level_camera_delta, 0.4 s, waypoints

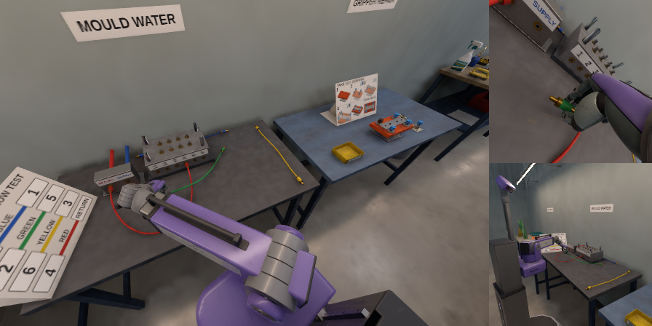R -376 718 434, 18 98 5, -22 -1 98, 11, tips 14 35 122, 24 61 123, 5 59 123, -8 28 65, -17 31 56. Base. Camera 808, 0 75 67, 100 0 0

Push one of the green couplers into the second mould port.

R495502433498544512489t503522491i498488497m500489495r500500498l500500501 B500500500
